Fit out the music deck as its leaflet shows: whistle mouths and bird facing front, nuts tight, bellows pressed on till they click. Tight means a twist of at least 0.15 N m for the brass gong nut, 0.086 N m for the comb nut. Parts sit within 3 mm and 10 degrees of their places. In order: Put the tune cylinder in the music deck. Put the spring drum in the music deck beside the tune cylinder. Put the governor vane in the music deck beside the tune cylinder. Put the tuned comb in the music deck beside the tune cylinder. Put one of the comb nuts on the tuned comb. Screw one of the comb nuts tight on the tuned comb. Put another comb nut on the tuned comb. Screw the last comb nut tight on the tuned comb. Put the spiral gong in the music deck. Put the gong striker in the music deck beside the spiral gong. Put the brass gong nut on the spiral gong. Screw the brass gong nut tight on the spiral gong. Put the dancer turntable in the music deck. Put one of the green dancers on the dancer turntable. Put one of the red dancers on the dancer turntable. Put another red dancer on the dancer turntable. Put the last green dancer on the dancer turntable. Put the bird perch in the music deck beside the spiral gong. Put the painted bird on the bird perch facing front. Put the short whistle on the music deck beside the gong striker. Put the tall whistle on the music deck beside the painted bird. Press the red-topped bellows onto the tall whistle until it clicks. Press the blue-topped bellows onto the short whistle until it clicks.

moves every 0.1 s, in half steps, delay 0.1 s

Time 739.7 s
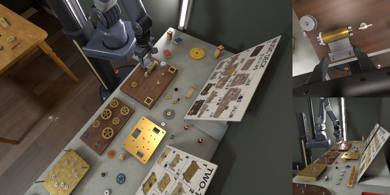C564 R488658380499600500440500420057e461523404

R582476417
R592490408
R594498407498498499500
R591510410
R585520414
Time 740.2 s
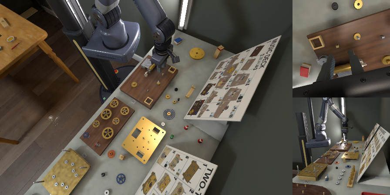C564 R510652358499600501441500420032e471528394

R569540430499500497500
R549556450
R527556474
R509546493
R500526500
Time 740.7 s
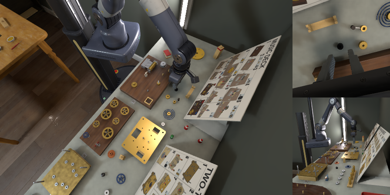C564 R527663341500600500441500419032e485541380

hold
hold
hold
hold
hold
R499514502
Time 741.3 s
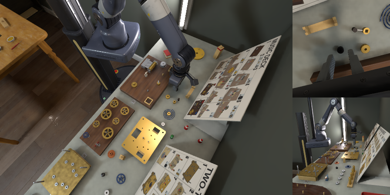C564 R527666341500600500441500419032e487543378

R499528502
R499536502
R499534502
R499528502
R499520502
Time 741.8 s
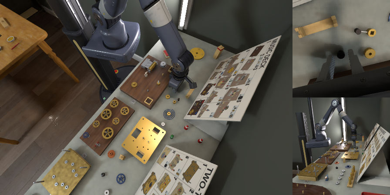C564 R527674341500600500441500419032e490547376

hold
hold
R500500500500500500477
hold
hold
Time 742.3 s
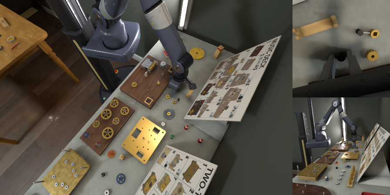C564 R527676342500600500441500419022e491548375

R497498501
hold
hold
hold
R498480499500496500500
R497460501500490500500
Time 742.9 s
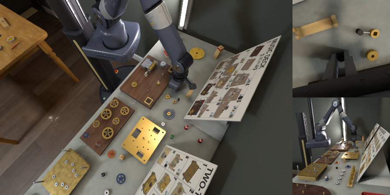C564 R527676342500600500441500419016e491548375

R488436508500480500500
R476420519500468500500
R454416536500454500500
R436428553501444503500
R423450563501438503500
